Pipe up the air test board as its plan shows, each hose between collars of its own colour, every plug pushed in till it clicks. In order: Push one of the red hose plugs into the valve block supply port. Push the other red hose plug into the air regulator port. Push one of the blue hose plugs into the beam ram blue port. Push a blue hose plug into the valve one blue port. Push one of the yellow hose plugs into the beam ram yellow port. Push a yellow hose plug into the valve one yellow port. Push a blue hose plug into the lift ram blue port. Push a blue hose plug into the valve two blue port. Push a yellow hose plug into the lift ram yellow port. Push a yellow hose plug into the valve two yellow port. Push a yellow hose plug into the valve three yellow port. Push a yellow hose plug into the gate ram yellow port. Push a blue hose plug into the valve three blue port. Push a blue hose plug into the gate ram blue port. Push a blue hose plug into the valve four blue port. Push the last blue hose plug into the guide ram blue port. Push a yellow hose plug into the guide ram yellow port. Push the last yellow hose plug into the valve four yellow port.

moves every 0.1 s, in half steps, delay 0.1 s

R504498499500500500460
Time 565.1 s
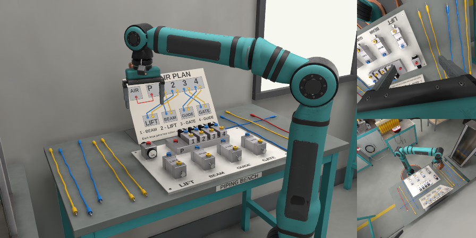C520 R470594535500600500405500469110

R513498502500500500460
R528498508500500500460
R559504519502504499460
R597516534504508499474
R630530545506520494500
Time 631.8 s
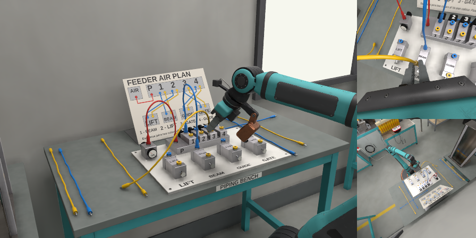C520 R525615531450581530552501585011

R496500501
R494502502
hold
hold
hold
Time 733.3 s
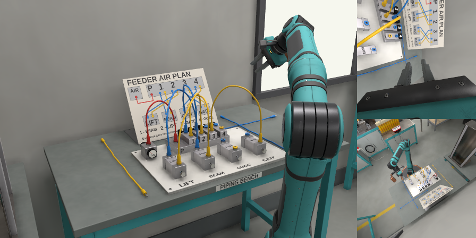C520 R573574591451565558454424546025

R448540672556454457500
R450552671553458456500
R450564667552460454500
R453578662549462451500
R457590654545464450500
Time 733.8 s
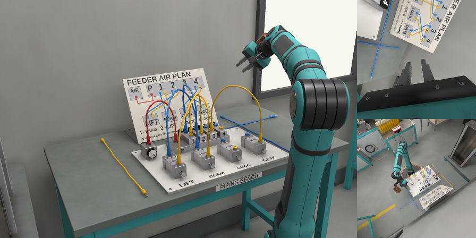C520 R563583626450557565424435498025

R460604645536466447500
R463618635527466445500
R466630624522466443500
R469640615522468443500
R473648605523470447500
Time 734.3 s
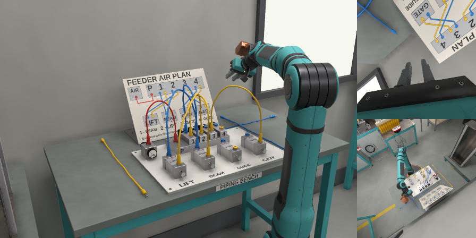C520 R556601650455560566411464471025

R477652593525474454500
R481652579523480466500
R485644564517488476500
R491616543512494486500
R493584525
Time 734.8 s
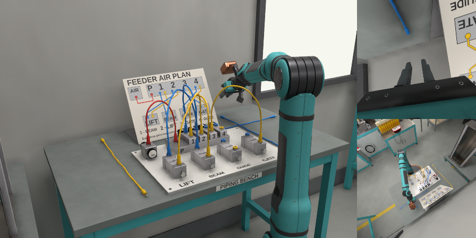C520 R552629668461562568411496454025

R497546511
R499522503
hold
hold
hold
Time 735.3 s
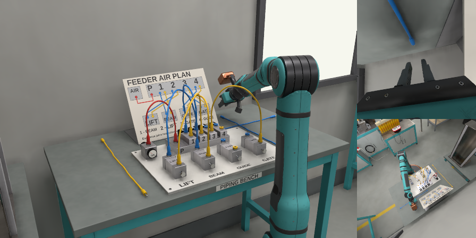C520 R551640672463561570412500453025

hold
R499510498
R499524498500498500500
R501550497
R501568497
R501572497500498500500
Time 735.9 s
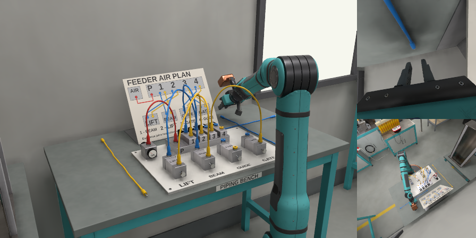C520 R551644672462561569412500452025

R501562497
R501546497
R499532498
hold
hold
